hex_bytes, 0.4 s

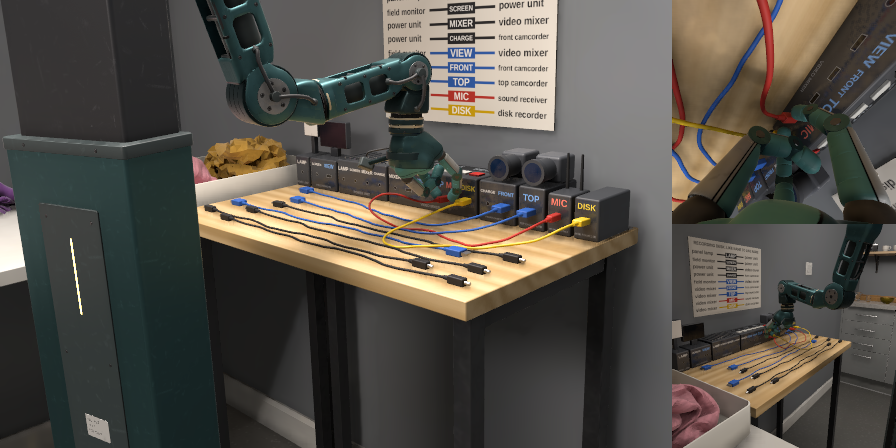R 174 313 1332, 44 80 40, 59 -59 55, 29, tips 0 29 104, 17 10 154, -18 10 154. Base. Camera 355, -1 26 97, 100 5 0

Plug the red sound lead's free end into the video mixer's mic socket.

800800800800800800D448008008007EC7FA7F081E7F07F6800800800
